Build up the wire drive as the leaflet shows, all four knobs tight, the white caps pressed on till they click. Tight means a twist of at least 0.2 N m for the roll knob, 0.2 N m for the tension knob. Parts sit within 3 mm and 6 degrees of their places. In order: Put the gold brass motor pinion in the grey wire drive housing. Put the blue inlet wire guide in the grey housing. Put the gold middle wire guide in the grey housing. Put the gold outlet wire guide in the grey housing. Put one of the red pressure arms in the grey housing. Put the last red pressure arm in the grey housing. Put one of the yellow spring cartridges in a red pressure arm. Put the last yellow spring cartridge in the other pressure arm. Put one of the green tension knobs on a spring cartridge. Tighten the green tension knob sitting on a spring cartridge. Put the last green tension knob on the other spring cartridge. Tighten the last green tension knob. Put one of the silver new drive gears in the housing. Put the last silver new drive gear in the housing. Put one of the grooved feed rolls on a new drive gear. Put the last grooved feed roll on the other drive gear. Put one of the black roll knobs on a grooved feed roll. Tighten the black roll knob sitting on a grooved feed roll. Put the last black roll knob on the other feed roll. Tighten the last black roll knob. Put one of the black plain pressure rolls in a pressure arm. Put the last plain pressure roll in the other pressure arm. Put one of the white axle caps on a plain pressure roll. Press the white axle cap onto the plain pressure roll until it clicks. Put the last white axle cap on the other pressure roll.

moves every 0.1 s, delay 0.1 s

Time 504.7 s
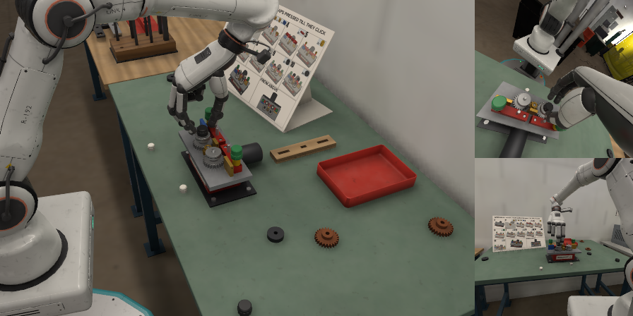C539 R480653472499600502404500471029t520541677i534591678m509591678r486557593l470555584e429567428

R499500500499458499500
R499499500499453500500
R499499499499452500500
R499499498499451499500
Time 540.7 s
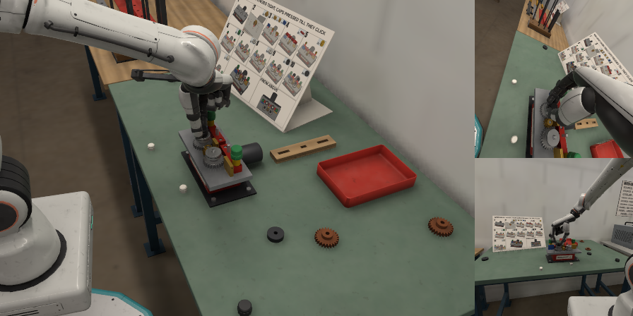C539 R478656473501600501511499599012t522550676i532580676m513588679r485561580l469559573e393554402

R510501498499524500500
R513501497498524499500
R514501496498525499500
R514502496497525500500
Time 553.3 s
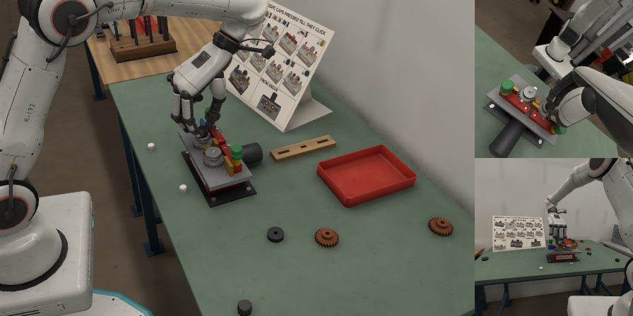C539 R480656472499600501413500452014t518547676i534583677m509583678r486558581l470559573e428569431

R499499499501512500500m499487494
R499499500501512500500t509526492r499502499
R499499500501510499500
R499499500501507499500t512526492l500500499
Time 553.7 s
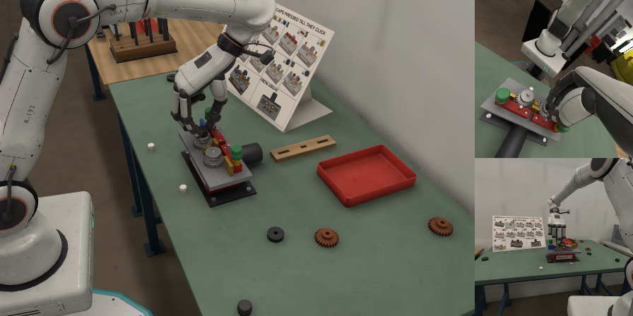C539 R480656472499600501406499467014t516548676i534582677m508583678r485560580l469559573e429569430

hold
hold
R499500500501503500500t514526491i497489496m500486493
R498500500500505500500t514527491m500485493
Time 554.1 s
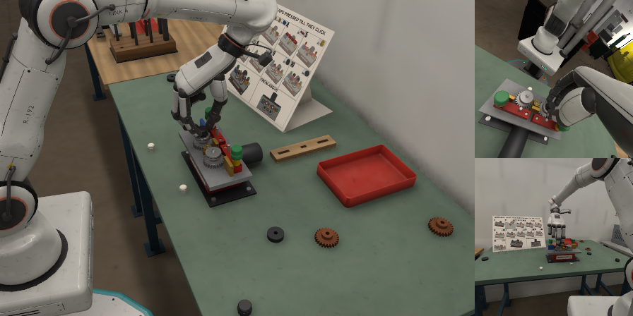C539 R480656472500600501404500471013t515548676i534582677m508583678r485561579l469559572e429568429

R498500500500508500500t514528490i497488496
R499500500501510500500t515528490
R499500499501510500500
R499500499501510499500
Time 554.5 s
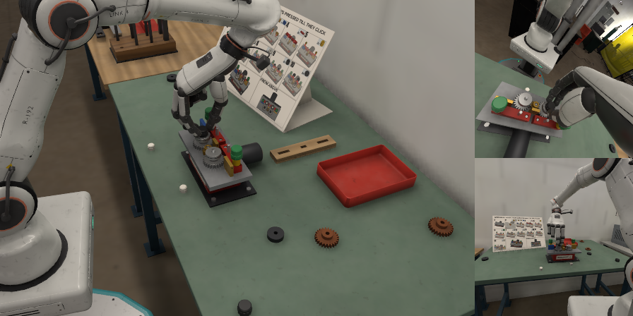C539 R480656472499600501402499482013t515548676i535581677m510583678r485561579l469559572e430568428

R499500500500509499500t518528490i496489496
R499500500501507500500
R499500500501505500500t520529490
hold
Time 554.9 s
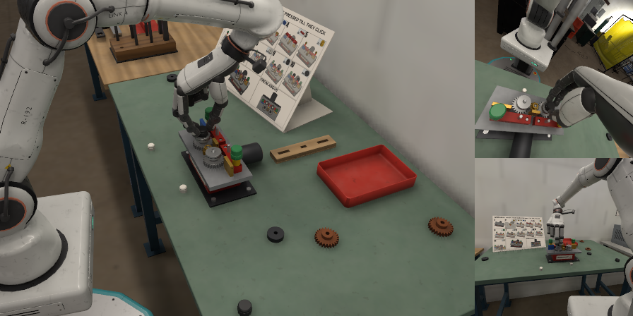C539 R480656473499600501400499492013t515548676i534583678m510582677r485561579l469559572e430568426

Rt520529490i496486495
hold
Rt515522493i497489496m499490495
Rt505508499i499496499m499497499
Rt500499500i501500500m500501500
Rt500499500i500501500m500502500
Rt501499500i500502500m501502500
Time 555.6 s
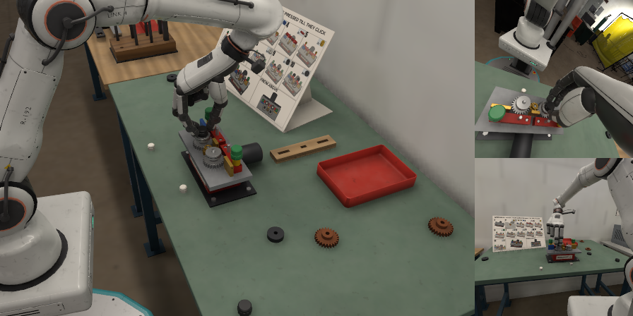C539 R480656473499600501400499494016t514546676i534584678m509582678r485561579l469559572e429567426

Rt501498500i500503500m500502500
Rt502495500i500506500m500507500r500499502l500499502
Rt505495500m500508500
Rt505498500m500506500r500497508l500499506
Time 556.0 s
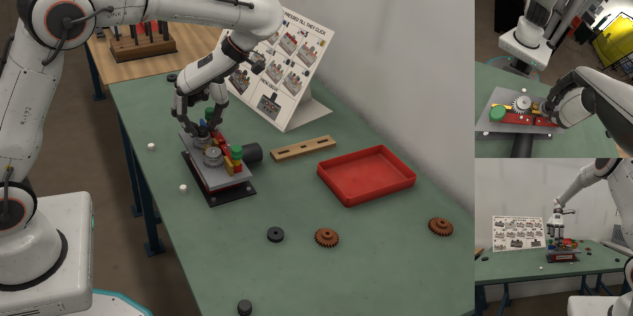C539 R480657473500600501400500494024t516543676i534589678m509588677r485560580l468558573e429567426

Rt505500500m499502500r500498506l502496506
Rt504501500l502498508
Rt502501500r500500503
Rm500499500r500500503l500501504
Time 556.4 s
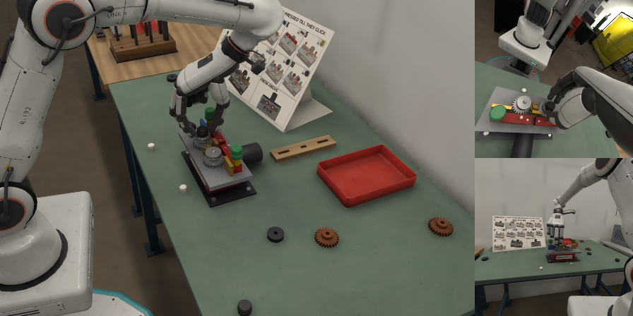C539 R480657473500600501400500494028t522542676i534591678m509592677r486558587l470555581e429567426

Rt499500500r500500503l500500503
Rr500500503
R499498499500499500500t499499500i499501500m500501500r500500503
R499495499500497500500
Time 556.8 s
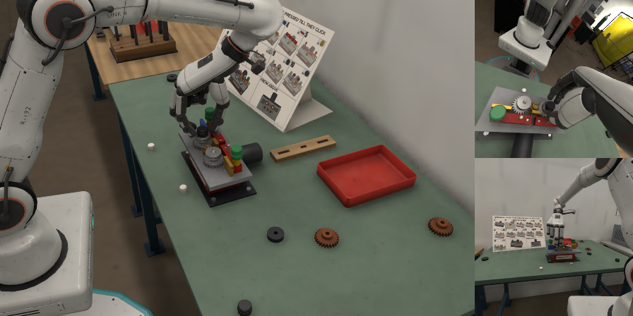C539 R480657473500600501400500494027t521542676i534591678m509591677r486558592l469555585e429567426

R500491499500495499500i500501500r500499502
R500487497500492499500
R499485495500488500500r500500501
R499484495500485501500
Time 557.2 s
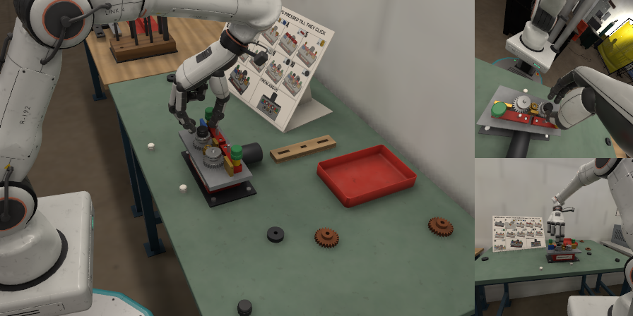C539 R480652472500600502401501484029t521541676i534592678m509592677r486557594l469555585e429567426

R500484494499484500500
R500484493499484500500
R500486490499483500500
R503492480499483500500
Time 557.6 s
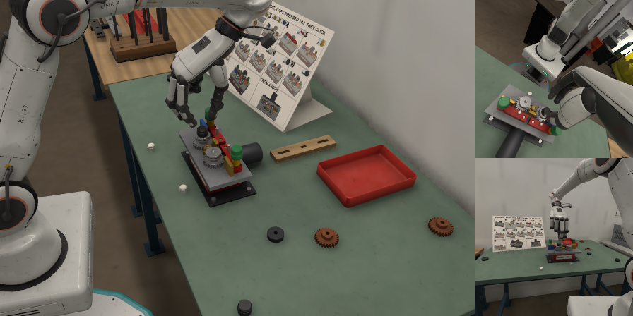C539 R480645469500600502408501460029t521541676i534592678m509592677r486557594l469555585e427566427

R504498470499483500500
R505500465499483500500
R505500466499484500500
R506501465499483500500
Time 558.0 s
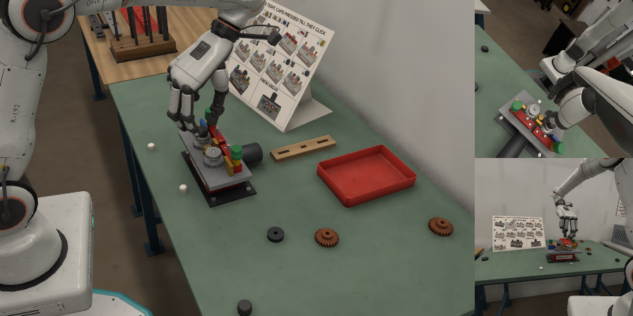C539 R482644457500600502422501438029t521541676i534592678m509592677r486557594l469555585e422563424

R506501464498483500500
R505501463498483500500
R505502463499483500500
R505502463499483500500
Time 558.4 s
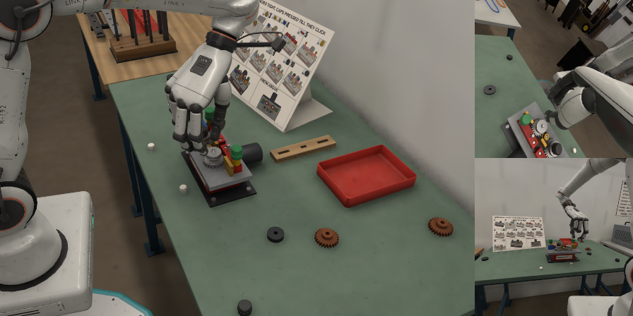C539 R485645442499600502440501420029t521541676i534592678m509592677r486557594l469555585e417560418

R506501463499483500500
R506501464499483499500
R506502464498484499500
R507507464498484499500
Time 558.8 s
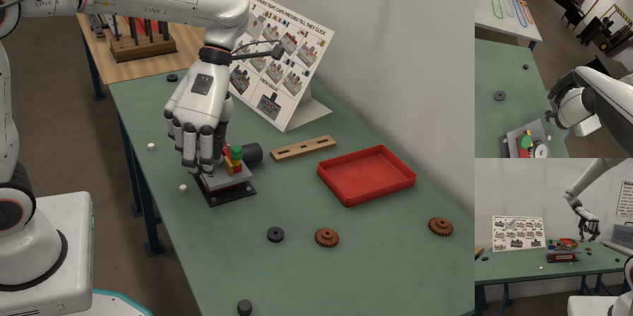C539 R488646426499600502463501407029t521541676i534592678m509592677r486557594l469555585e409557411

R509512464499483500500
R509515464499483500500
R509515464499483499500
R509515463499484499500
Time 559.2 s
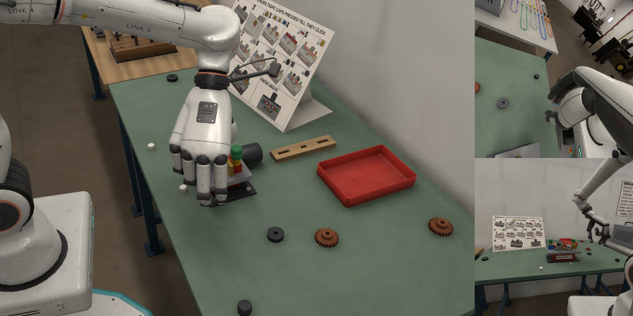C539 R492652411498600501487501401029t521541676i534592678m509592677r486557594l469555585e402555406

R510515462499484499500
R511515462499483498500
R510514464499483498500
R511515465499483499500
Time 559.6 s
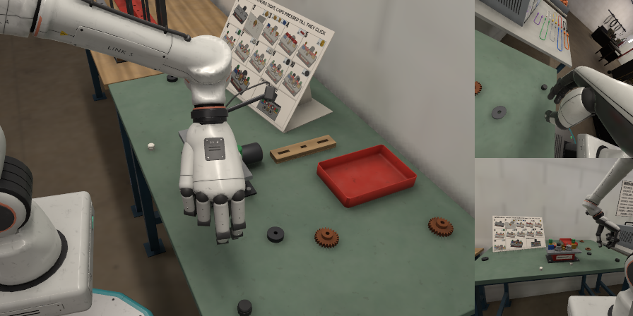C539 R496658395498600501513501401029t521541676i534592678m509592677r486557594l469555585e396554402

R512515465499483499500
R511515464499484498500
R509515464499484498500
R508513469499485498500
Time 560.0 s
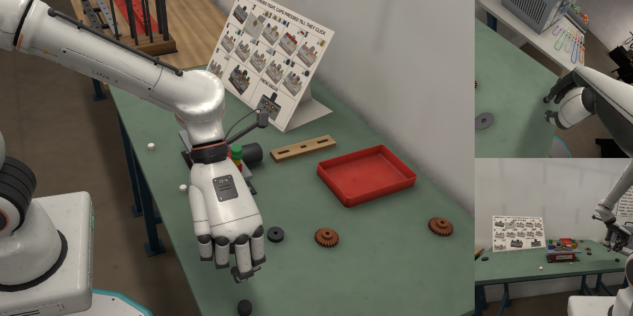C539 R501665379497600500538501407029t521541676i534592678m509592677r486557594l469555585e393554401

R507511474499488498500
R505508481499492498500
R503505488499495498500
R501502494
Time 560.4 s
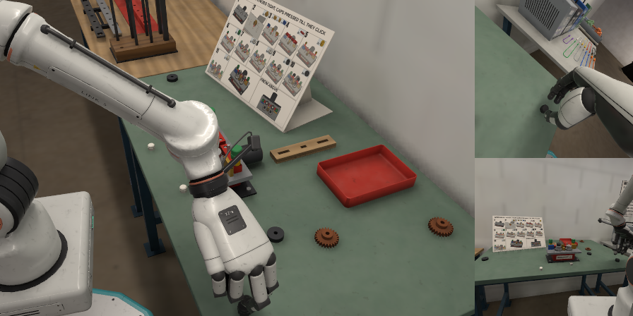C539 R504670369498600500553501415029t521541676i534592678m509592677r486557594l469555585e393554401

hold
R499500500
R499500500500500500500
hold
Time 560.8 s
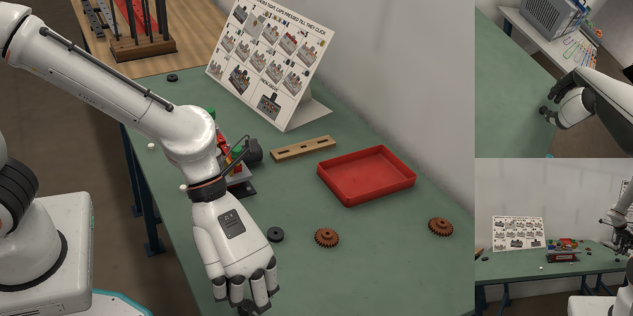C539 R504670368499600499554500416029t521541676i534592678m509592677r486557594l469555585e392554401

hold
hold
hold
R500500501
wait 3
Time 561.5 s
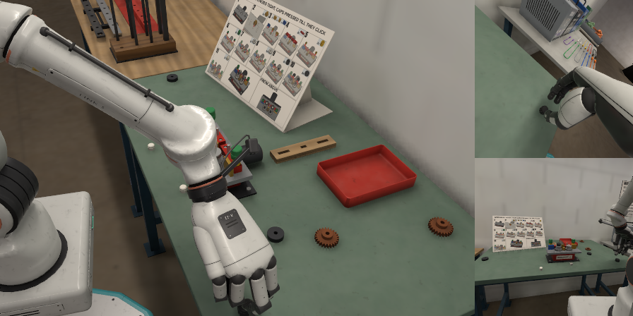C539 R505670368499600499554500416029t521541676i534592678m509592677r486557594l469555585e393554401

Rt500498501i500503501
Rt500486503i498517503m499491494
Rt500469503i497537503m498471466
Rt500453499i494543499m500470442
Rt501462497i491533496m501484447
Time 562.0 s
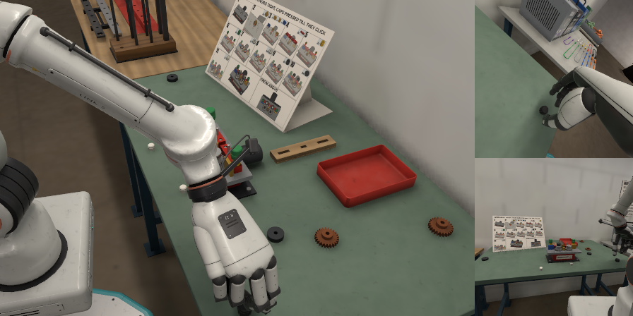C539 R505670368499600499554500416054t521519680i532621682m507569654r486557594l469555585e393554401

Rt501474496i492520495m502500467
Ri494509497m501501486
Rm500500493
hold
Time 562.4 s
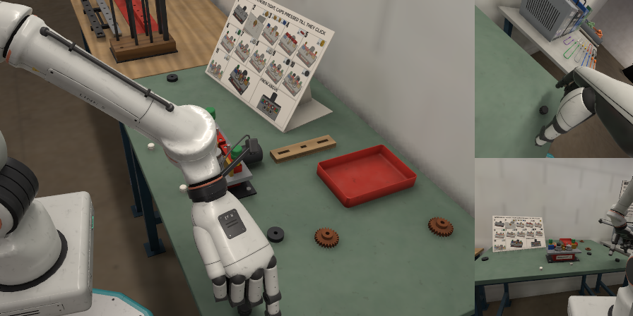C539 R505670368499600499554500416099t522485675i522648676m509562608r486557594l469555585e393554401

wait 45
R500501500t500507502i500491502
R500502500t500513502i500486502
R499504500t500515501i500484501
R499505500t499511500i500488500
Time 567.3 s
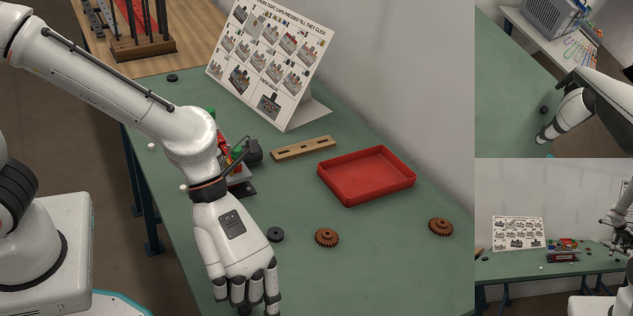C539 R505671369499600499554500416088t522491677i521639678m509561606r486557594l469555585e393554401

R499507499t499508499i500489500
R499508499t500511500i500488500
R499508499t500511500i500489500
R499508499t500511500i500489500
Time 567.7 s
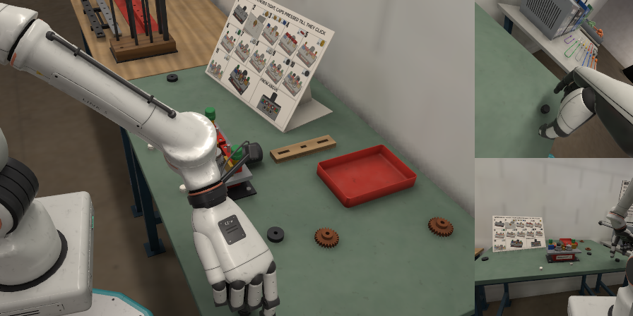C539 R504674368499600499554500416065t521506677i521622678m509561606r486557594l469555585e395554401

R499508499t500510500i500488500
R500509499t500510500i500488500
R500508499t500510500i500488500
R499507499t500510500i500494500
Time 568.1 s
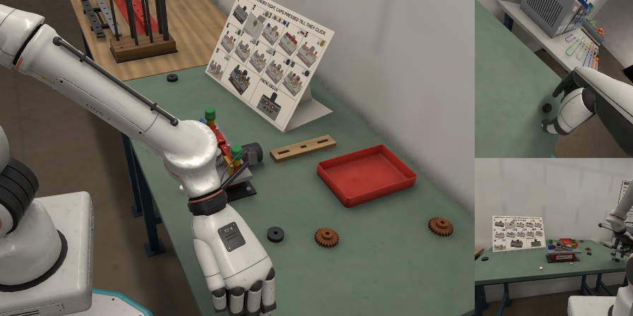C539 R504678368499600499554500416044t521519677i522607678m509561606r486557594l469555585e397554400

R499506499t500510500i500494500
R500506499t500510500i500496500
R500504500t500502499i500493499m500501499r500500499l501500499
R499503500t500501500i499498500m500501500r500500499l501500500
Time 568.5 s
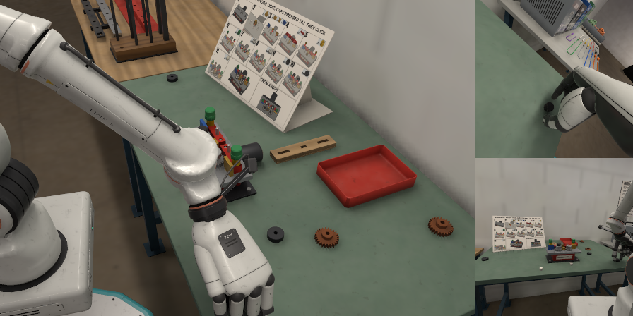C539 R504681368499600499554500416027t521532677i522599678m509561605r486557594l469555585e399555400

Rt500501500i500498500
Rt501509499i501493499m500500498r500500498l500500498
Rt500502500i500500499m500500501r500500501l500500501
Rt500501500i499502500m500500501r500500501l500500501
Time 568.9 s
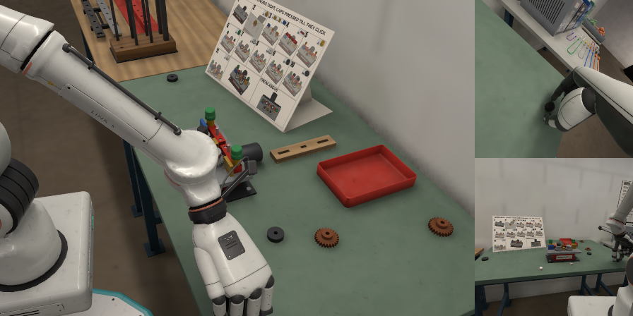C539 R504682368499600499554500416022t522535676i522595678m509562604r486557593l470556584e400555400

Rt499500501i499500501l500500501
Rt499504500
Rt500505500i500495500
Rt500506500i500494500
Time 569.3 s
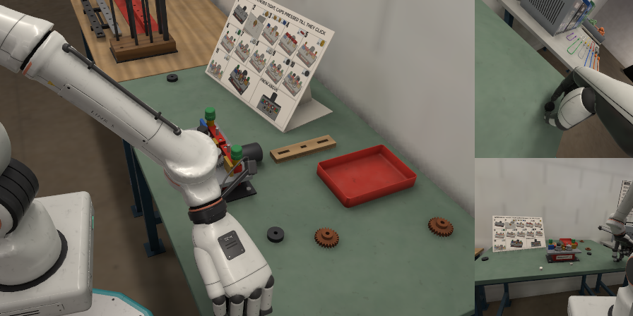C539 R504682368499600499554500416019t521538677i522594678m509562605r486557594l470555585e400555400

Rt500505500i500494500
Rt500504500i500494500
Rt500505500i501493500
Rt500504499i500495498r500500499
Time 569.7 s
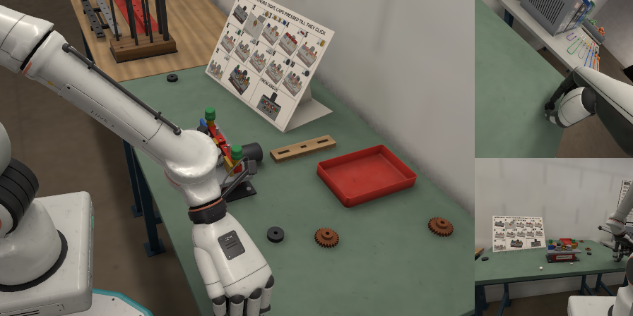C539 R504682368499600499554500416010t521544677i522588679m509562605r486557594l470556585e400555400

Rt501510497i502489496m500500496r500500496l500501497
Rt502517495i503484494l501501496
Rt502518495i503484495m500500495r500500496
Ri502483495m500500495r500500496l501501496
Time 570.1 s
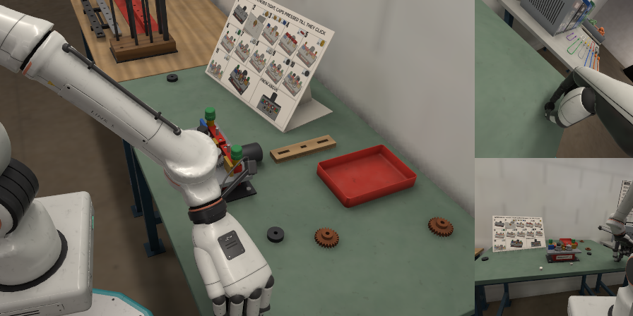C539 R504682368499600499554500416008t522545677i523586678m509562602r486557591l470556582e400555400

Rt501517495r500500496
Rm500500496r500501496l500501497
Rm500500496r500501496l500501497
hold
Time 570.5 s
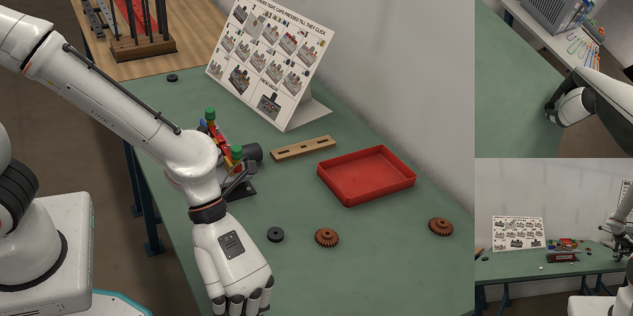C539 R504682368499600499554500416007t521545676i522586678m509563597r486557586l470557578e400555400

Ri503483494m500500496r500501496l500501497
hold
Rm500500496r500501497l500501497
Rm500501496r499502498
